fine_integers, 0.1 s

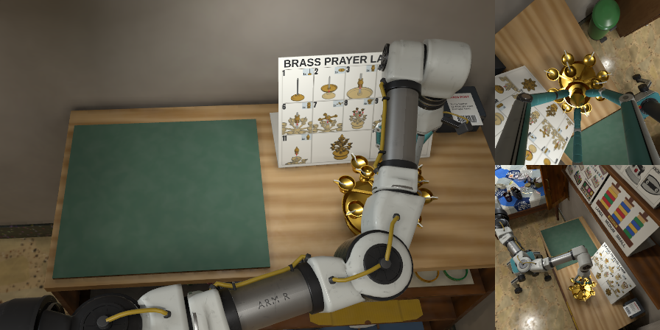R 434 -752 258, 0 0 -100, -44 90 0, 38, tips 0 -26 199, 22 13 199, -22 13 199. Base. Camera -172 -360 1183, 55 -6 -83, -7 -100 3
43418,-75215,25768,7034,-30585,-21,3824,0,-2579,19931,2192,1259,19924,-2212,1267,19889,0,0,0

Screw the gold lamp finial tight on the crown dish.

43411,-75249,25698,13607,-28270,-31,3845,0,-2512,19924,2145,1196,19916,-2232,1270,19888,7,-14,0
